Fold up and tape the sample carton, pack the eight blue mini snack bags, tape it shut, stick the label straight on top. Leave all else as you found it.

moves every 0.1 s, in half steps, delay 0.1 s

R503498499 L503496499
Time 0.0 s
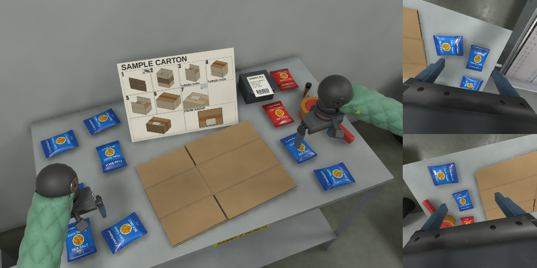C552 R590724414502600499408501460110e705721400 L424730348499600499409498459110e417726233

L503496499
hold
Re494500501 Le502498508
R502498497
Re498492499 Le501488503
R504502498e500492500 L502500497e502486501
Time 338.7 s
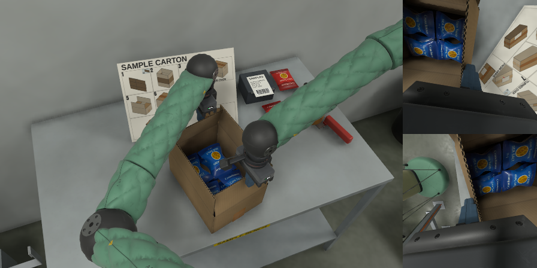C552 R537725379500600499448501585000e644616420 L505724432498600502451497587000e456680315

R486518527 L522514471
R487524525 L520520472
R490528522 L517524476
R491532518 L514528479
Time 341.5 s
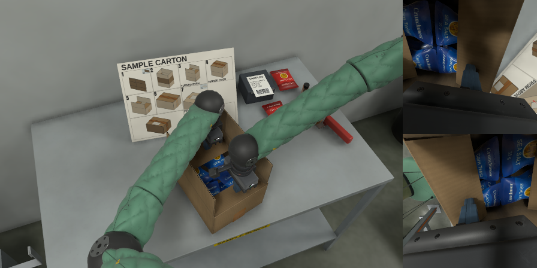C552 R532751387500600499448501585000e638632418 L510750424498600502452498588000e460690308

R505468495e499484502 L502482501
R506448493e503470505 L501470502
R504430493 L501458502
R504418493 L500452500
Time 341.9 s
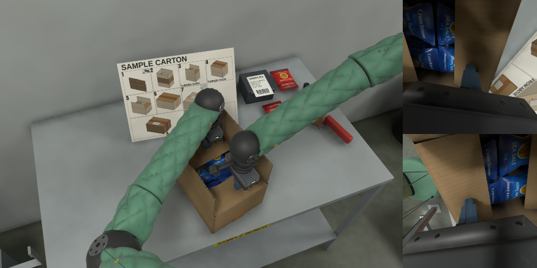C552 R533743386499600499448500585000e639626419 L510746424499600501452498588000e459689309

R502406499 L500444500
R504406499 L500444500
R506402502497498503500e528452505 L500442500500500500514e506490516
R513408512494500509500e548458505 L498444499500500500507e500478516
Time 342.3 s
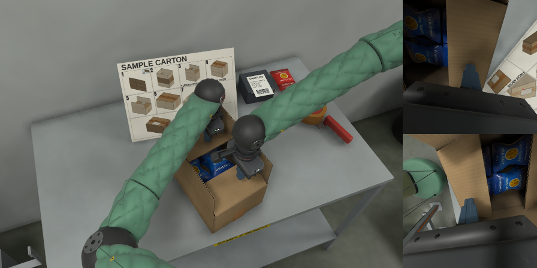C552 R533725386499600499448500585000e644615420 L510735425499600502452498587000e457686310

R520422524490500516500 L499448496501500498519
R528444536486500523500 L500448494
R532468542485500527500 L502460492501500498532
R535482549482500528500 L500470492503502497500
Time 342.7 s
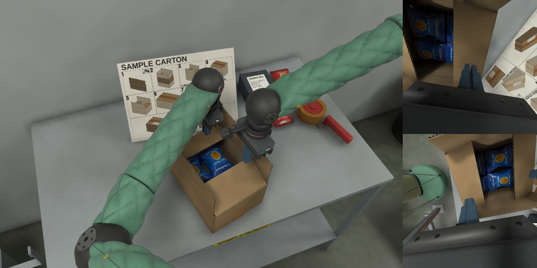C552 R537711391487599491447501585000e663612420 L509725424500600502452498587016e454682310

R528490549482500530500 L497482489503502497525
R522496547482500528500 L495488486501500496500
R514500549484500529500 L496488482502500494517
R502506554484500529500 L499490475503500495500
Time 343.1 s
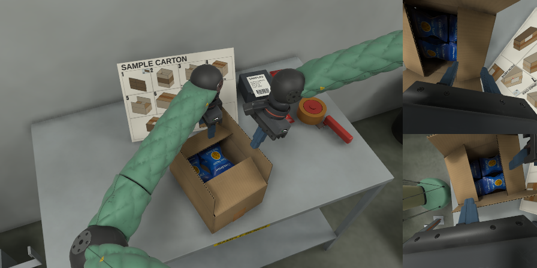C552 R542709402468592479447501585000e683621418 L508722422502600503452498588062e452682307

R490514559482500530500e533566486 L499494467504502493513
R480518561482500530500e514574487 L501500457504502493500
R474518559484502527500 L501504449505502491508
R475518553487502524500 L504506445506502491500
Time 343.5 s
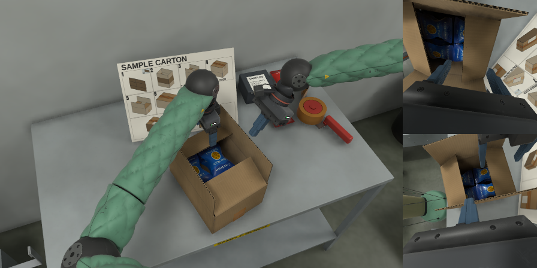C552 R539712414450580468447501585000e689634415 L509722415507600506453498588090e448684298

R478510542490500520500 L502504445506502491509
R484506529492500514500 L504506447504502493500
R489502518495500509500 L506508448504502493506
R496500507 L505504458504500493500
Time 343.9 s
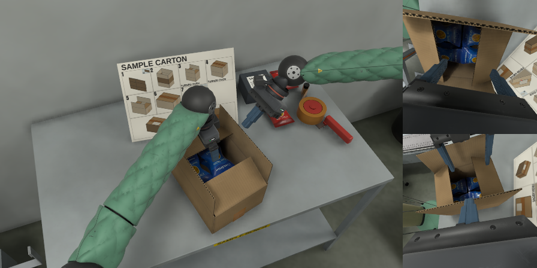C552 R535715423440571463447500585000e689643413 L509723404512599510454497589106e444686287

R500498500499500502500 L505504466502500494500
L503500474501500496500
L505502483
hold
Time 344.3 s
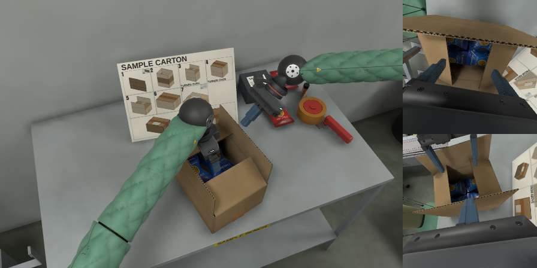C552 R535715424439570462447500585000e689643413 L510724398516598512454497589106e442687282

hold
L501496498
hold
hold
hold
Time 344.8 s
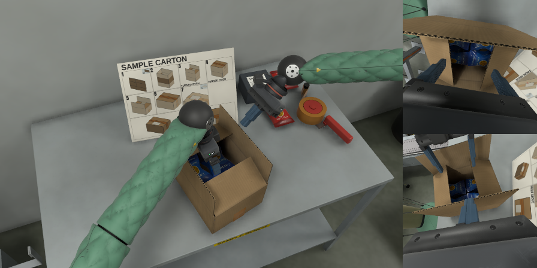C552 R535715424439570462447500585000e689643413 L510724398516598512454497589106e442687282

R499496496 L499498498
hold
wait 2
L503510497502500499505
L503522497
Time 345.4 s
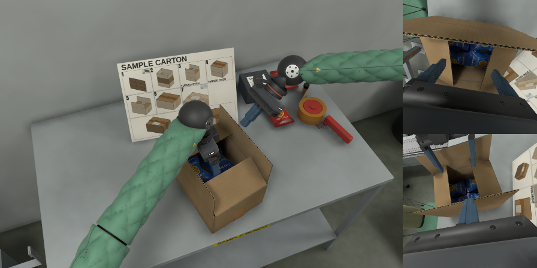C552 R535715423439570462447500585000e689643413 L510725398516598512454497589106e442688281

L501534498500500500500
L500536500
R499498498 L501536498
R499500498 L501536496
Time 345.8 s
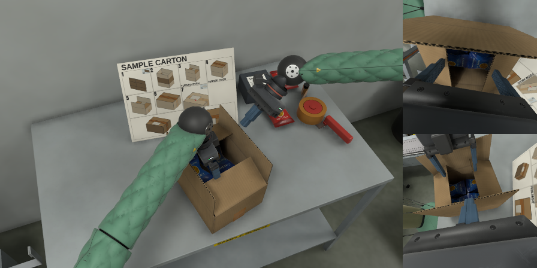C552 R535715423439570462447500585000e689643413 L510732398517598512454497589110e443690280

R499504498 L499536496
R499506496 L501534496
R497506495 L501530496
R499504496 L501524498
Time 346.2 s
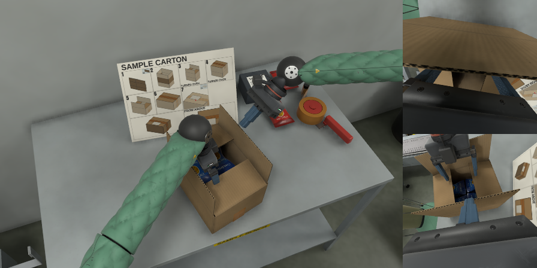C552 R534716423439570462447500585000e688644413 L510739397517598512454497589110e445693278

R499504496 L499518498
R499502498 L499510498
L499506498
hold
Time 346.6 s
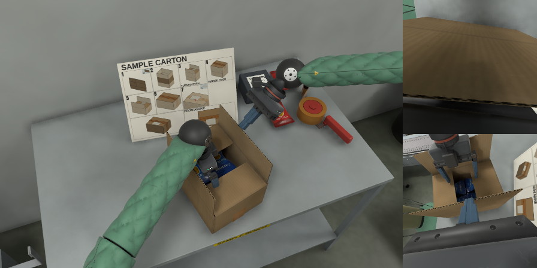C552 R534718423439570462447500585000e688645413 L510743397517598512454497589110e445694278

hold
hold
R494498492
R489500489
R485500488
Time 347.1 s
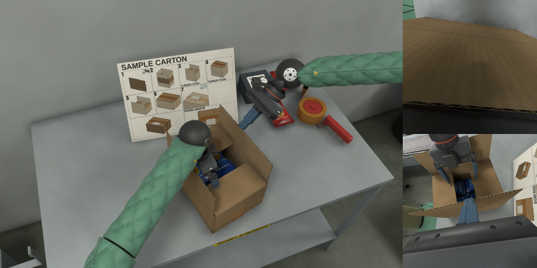C552 R533718422439570462447500585000e687645413 L510743397517598512454497589110e445694278

R485500488
R483500487
R481500487
R477502486
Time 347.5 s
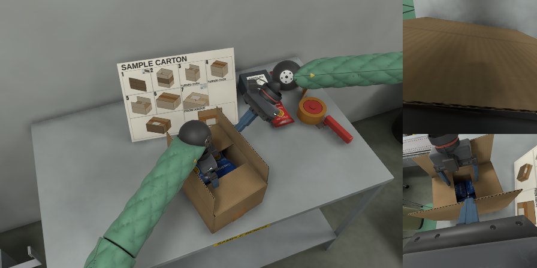C552 R530718420439570462447500585000e684645414 L510743397517598512454497589110e445694278

R477504486e465508505
R483502487
hold
hold
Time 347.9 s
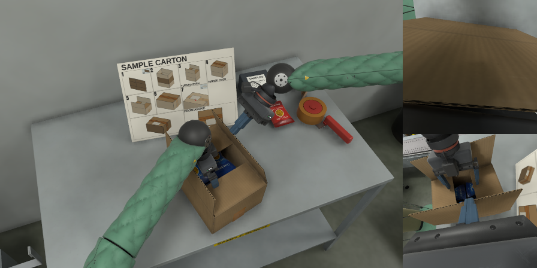C552 R526719419439570462447500585000e681645414 L510743397516598512454497589110e445694278

hold
hold
hold
L502498499
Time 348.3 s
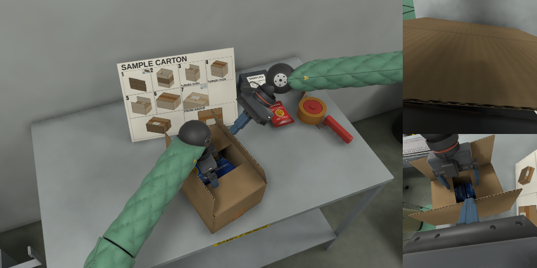C552 R526719419439570462447500585000e681645414 L510743397516598512454497589110e445694278

hold
R492502492
R483508485
R476512481
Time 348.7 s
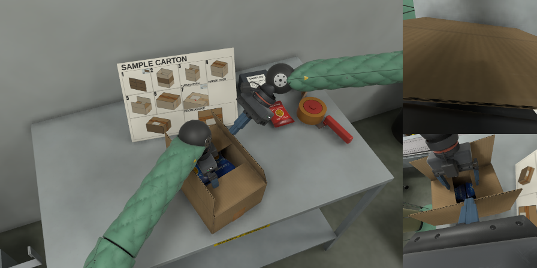C552 R525719418439570462447500585000e680645414 L510743397516598512454497589110e445694278

R476514481
R476518483
R479518486
R481518487
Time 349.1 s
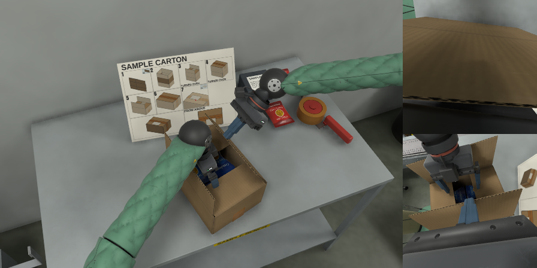C552 R521722415439570462447500585000e675647415 L510743397516598512454497589110e445694278

R483518487
R492524492
R504530499
R513534506
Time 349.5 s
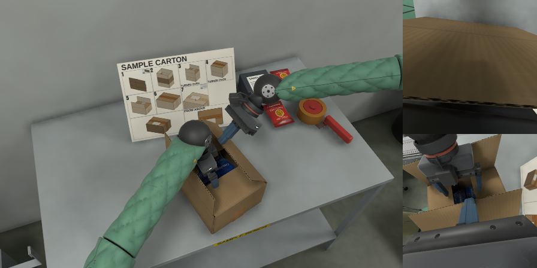C552 R518726413439570462447500585000e673650414 L510743397517598512454497589110e445694278

R517534507
R515530506
R514528504
R510528501
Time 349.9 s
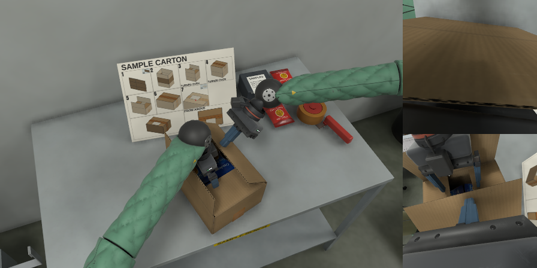C552 R520731415439569462447500585000e674654413 L510743397517598512454497589110e445694278

R504528499
R499524496
R497522495
R499522496e480512499
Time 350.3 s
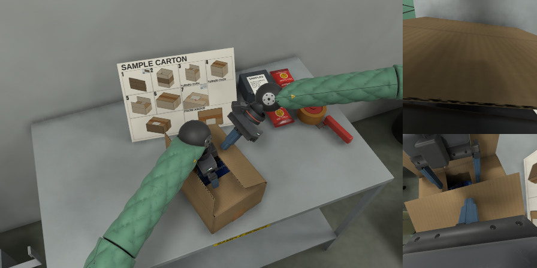C552 R520735415439569462447500585000e673656412 L510743397517598512454497589110e445694278

R501522496
R501518496
R501516496
R503514497
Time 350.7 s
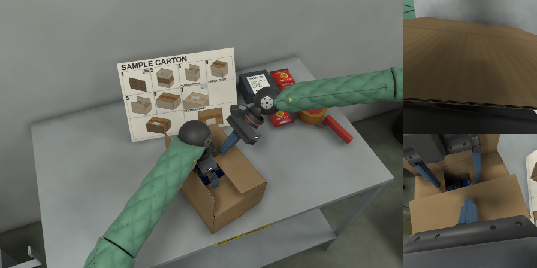C552 R520739414439570462447500585000e672657412 L510743397517598512454497589110e445694278

R503512497
hold
hold
hold
